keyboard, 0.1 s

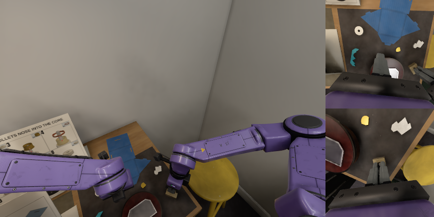R 37 622 250, -15 99 -6, 36 11 93, 8. L -149 556 217, -9 97 21, 91 0 40, 0. Base. Camera 662, 0 64 77, 100 0 0

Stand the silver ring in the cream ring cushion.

R> x2
